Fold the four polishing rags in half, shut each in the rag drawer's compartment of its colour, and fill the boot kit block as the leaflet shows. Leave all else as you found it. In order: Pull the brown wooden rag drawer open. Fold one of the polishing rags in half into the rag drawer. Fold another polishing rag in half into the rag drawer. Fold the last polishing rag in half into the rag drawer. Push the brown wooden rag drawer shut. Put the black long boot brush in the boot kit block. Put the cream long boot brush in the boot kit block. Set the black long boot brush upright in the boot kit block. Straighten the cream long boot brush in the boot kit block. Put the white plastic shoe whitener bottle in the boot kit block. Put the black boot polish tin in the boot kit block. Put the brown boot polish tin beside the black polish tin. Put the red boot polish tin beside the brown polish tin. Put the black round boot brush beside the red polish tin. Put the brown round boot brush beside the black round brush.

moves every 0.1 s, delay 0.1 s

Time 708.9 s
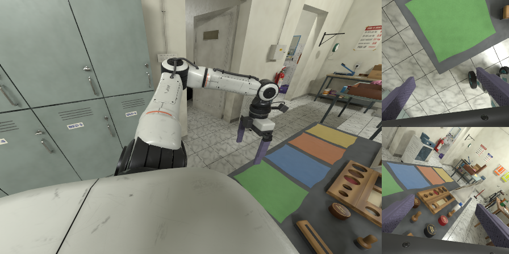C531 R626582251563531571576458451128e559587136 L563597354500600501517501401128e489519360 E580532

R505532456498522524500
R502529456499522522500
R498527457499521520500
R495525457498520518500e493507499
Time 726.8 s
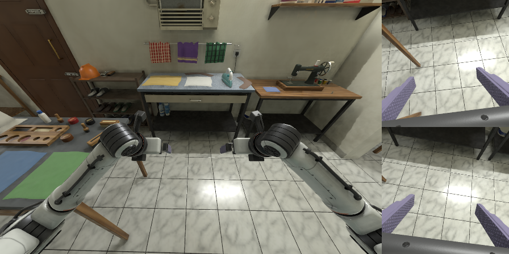C540 R552609338501583556600500498128e603590262 L462608340500583556600501499128e408595269 E500540

B500500523
R499500500 L499500500 B500500529
B500500535
B500500541
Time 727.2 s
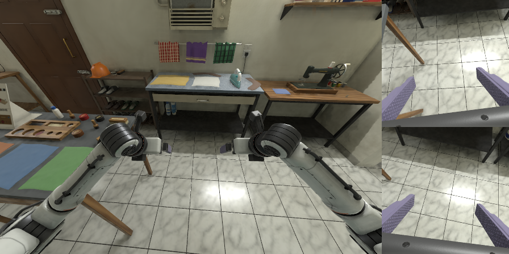C540 R551609338501583556600500498128e602590263 L462608340500583556600501499128e407595268 E500540

B500500547
B499500553
R499500500 L499500499 B499500558
L499500499 B500500562
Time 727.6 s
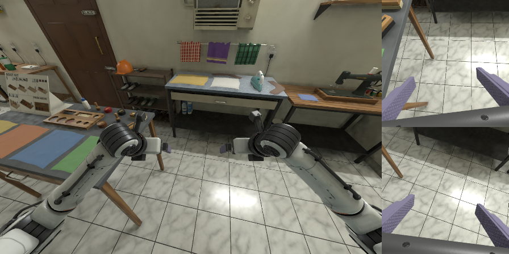C540 R551609338501583556600500498128e602590264 L462608340500583556600501498128e407595267 E500540

B501500566
R500500501 B500500571
B500500574
B500500577
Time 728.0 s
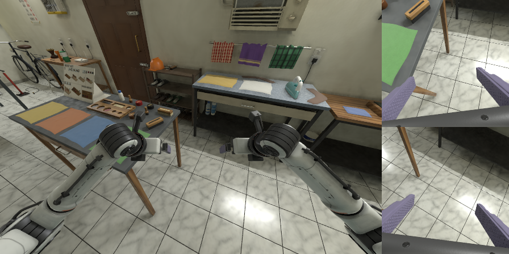C540 R551609338501583556600500498128e601590265 L461608340500583556600500498128e406595266 E500540

B500500579
B500500581
B500500582
L499500500 B500500582
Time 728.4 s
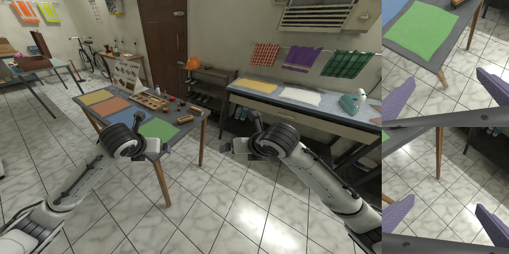C540 R551609338501583556600500498128e601590265 L461608340501583556600500498128e406595266 E500540

B500500582
B500500582
B500500582
B500500580
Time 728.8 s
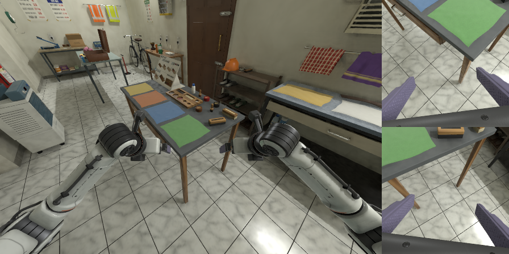C540 R551609338501583556600500498128e601590265 L461608340501583556600500498128e406595266 E500540

B500500577
B500500575
B500500572
B500500568
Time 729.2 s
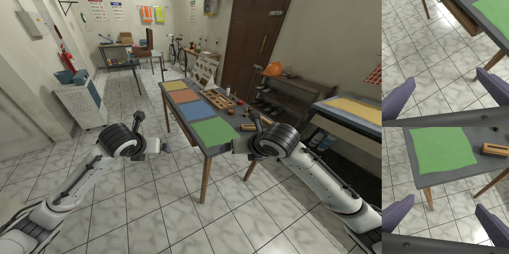C540 R551609338501583556600500498128e601590264 L461608340501583556600500498128e406595266 E500540

L501500500 B500500564
B500500559
B500500554
B500500549
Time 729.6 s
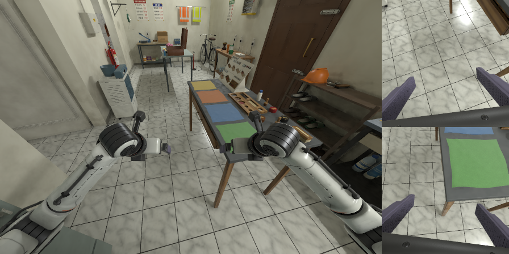C540 R551609338501583556600500498128e602590264 L462608340501583556600500498128e407595267 E500540

B500500544
B500500538
R501500500 B500500531
L501500500 B500500524
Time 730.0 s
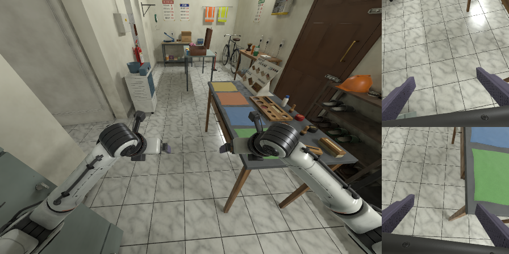C540 R551609338501583556600500498128e602590263 L462608340501583556600500498128e407595268 E500540

R501500499 B500500518
R501500499 L501500501 B500500512
hold
hold
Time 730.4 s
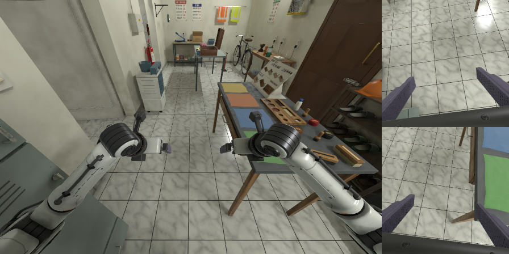C540 R552609338501583556600500498128e603590261 L462608340500583556600500498128e408595269 E500540

hold
hold
hold
B502500500
B507500500
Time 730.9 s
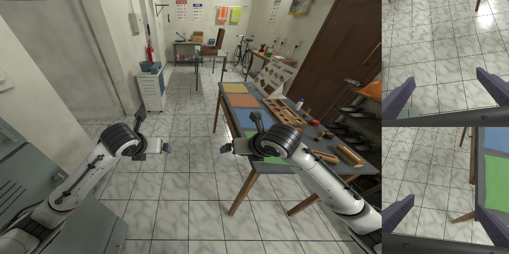C540 R552609338501583556600500498128e603590261 L462608340500583556600501499128e408595270 E500540

B516500500
B526500500
B535500500
B542500500
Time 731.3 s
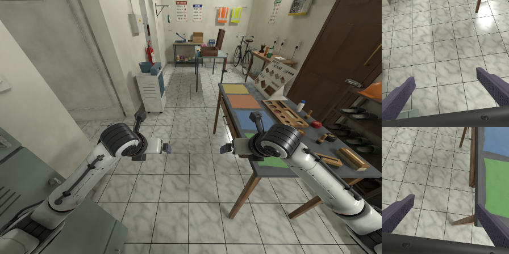C540 R552609338501583556600500498128e603591264 L462608340500583556600501498128e408595272 E500540

B549500500
B555500500
B560500500
B563500500
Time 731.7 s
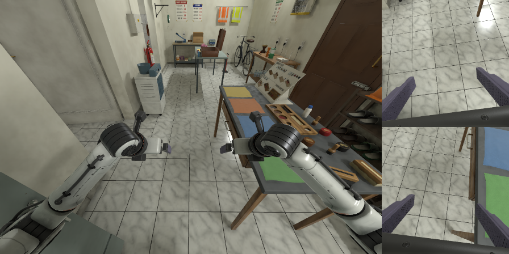C540 R552609338501583556600500498128e603590265 L462608340500583556600501499128e408595273 E500540

B566500500
B568500500
B568500500
B567500500
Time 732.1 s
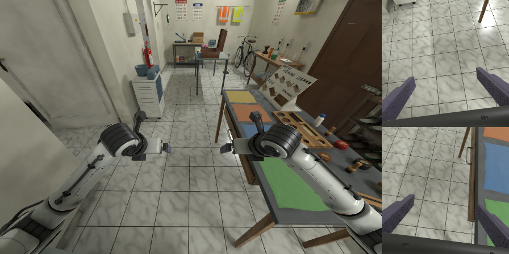C540 R552609338501583556600500498128e603590265 L462608340500583556600501499128e408595273 E500540

B565500500
B561500500
B556500500
B551500500
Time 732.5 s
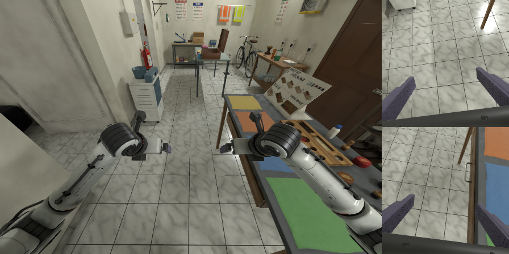C540 R552609337501583556600500498128e603590264 L462608340500583556600501499128e408595272 E500540

B545500499
B537500499
B529500500
B521500501
